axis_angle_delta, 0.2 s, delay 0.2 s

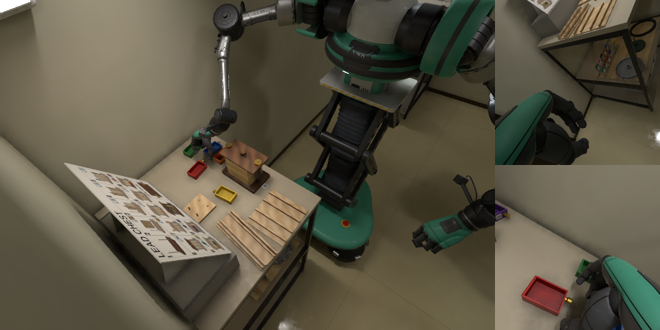R 501 -382 864, 29 7 -95, 15 -99 -3, 37, tips 15 11 125, 15 83 125, 7 44 74, -9 40 66, -21 39 59. L 306 409 845, 0 0 -100, -80 60 0, 13, tips 15 -33 124, 24 -61 125, 7 -61 125, -10 -40 66, -21 -39 60. Base. Camera 862 297 1672, -41 -48 -78, -67 74 -9

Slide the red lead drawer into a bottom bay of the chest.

right position: 3.5 0.2 -1.6; rotation: -0.27 -0.96 0.04 0.2; gripper: 3.8; thumb: 0.0 0.0 0.0; index: 0.0 0.0 0.0; middle: 0.0 0.0 0.0; ring: -0.1 0.0 0.0; little: 0.0 0.0 0.0
left position: 0.0 0.0 0.0; thumb: 0.0 0.0 0.0; index: 0.1 -0.1 0.0; middle: 0.0 0.0 0.0; ring: 0.0 0.0 0.0; little: 0.0 0.0 0.0
base: 0.0 0.0 0.0
